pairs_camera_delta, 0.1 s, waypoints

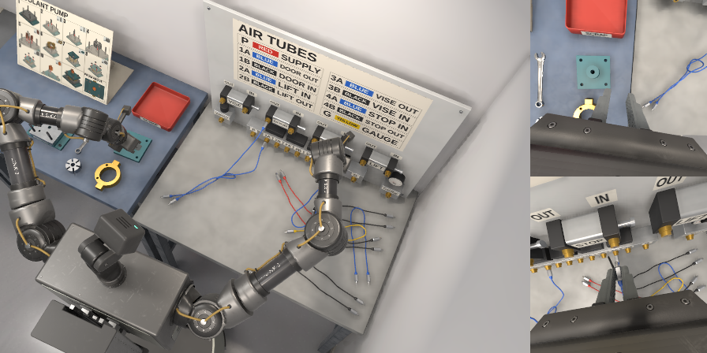R 225 -47 1677, 13 8 99, 90 41 -15, 12. L -443 -109 1695, 15 16 98, 82 53 -22, 28. Base. Camera 1692, 5 -44 -90

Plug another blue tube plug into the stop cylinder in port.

R: position x=+5 y=-5 z=+12 rotation rx=+0.1 ry=+0.4 rz=+0.1 grip=-12 | L: position x=+1 y=+0 z=-1 rotation rx=+0.2 ry=+0.6 rz=-0.6 | base forward=+0 left=+0 turn_left=+0.0
